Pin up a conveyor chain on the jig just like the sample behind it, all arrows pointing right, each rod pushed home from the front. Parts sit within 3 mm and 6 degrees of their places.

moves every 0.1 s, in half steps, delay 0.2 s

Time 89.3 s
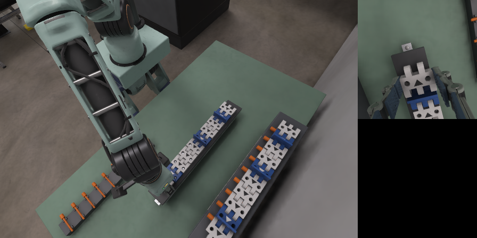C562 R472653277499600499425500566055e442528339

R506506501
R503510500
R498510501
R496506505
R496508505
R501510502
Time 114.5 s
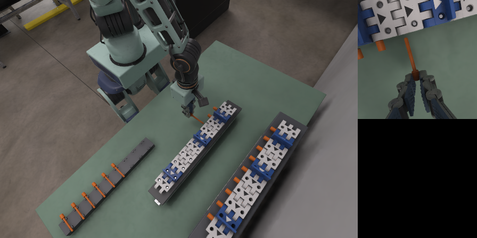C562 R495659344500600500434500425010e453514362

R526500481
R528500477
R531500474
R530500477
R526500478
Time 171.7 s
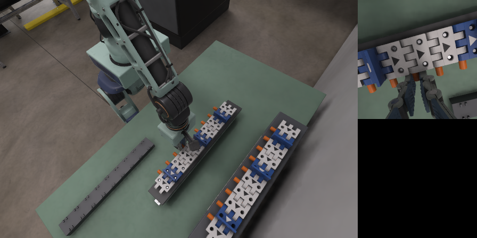C562 R487659311500600500434500425010e451520351

hold
hold
R500498500
hold
hold
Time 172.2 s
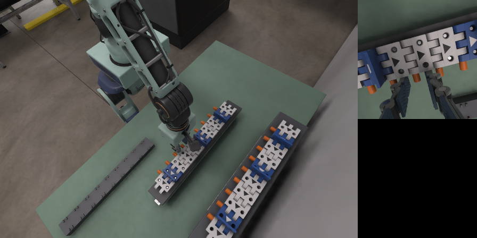C562 R487659311500600500434500425029e451520351

hold
R498480507
R496460515
R514452535
R540456553
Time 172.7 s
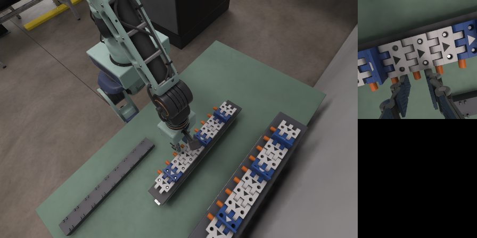C562 R487656312500600500434500425029e451519353

R559468565
R568476574
R573484580
R578486584
R573492577
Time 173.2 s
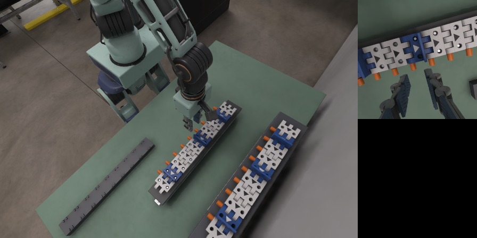C562 R501646328500600499434499425029e453513365

R567498572
R555512559
R539524541e526512488
R520530523
R506530508
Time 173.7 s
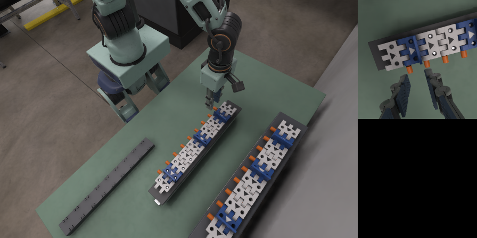C562 R518646347500600499434499425029e461513370

R500520503
R498510501
hold
hold
hold
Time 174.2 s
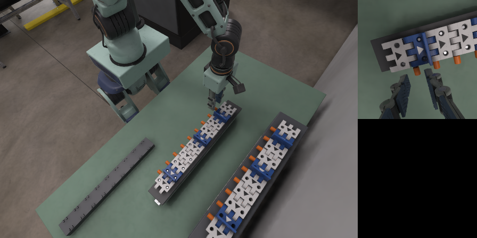C562 R520652349500600500434500425029e465516367

R498508501
R498516501
R500522500
R502524499
R500522500
R500516500500500500471
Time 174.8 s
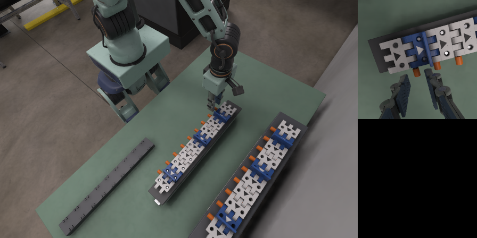C562 R520655349500600500434500425029e467517366

R500510500
hold
hold
hold
hold
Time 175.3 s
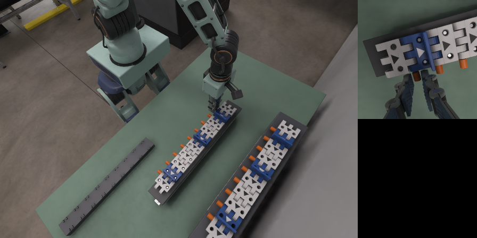C562 R520659349500600500434500425011e469519364

R500502497
R504502495
R505500496
R503500498
hold
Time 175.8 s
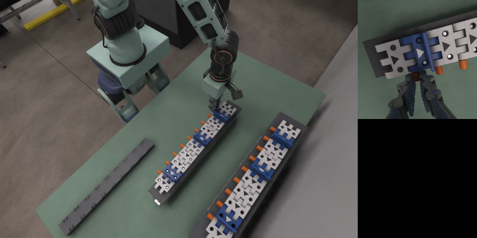C562 R520659349500600500434500425010e470519364

hold
R502500499499500498520
hold
hold
hold
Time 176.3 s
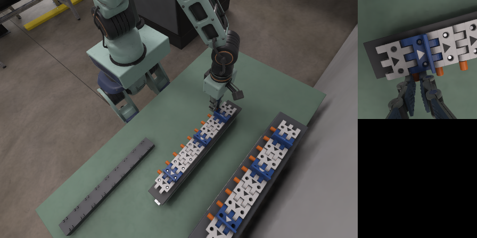C562 R520659348500600500434500425010e470519364

hold
hold
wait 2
R493476508
R485448516500500500530
R470430527
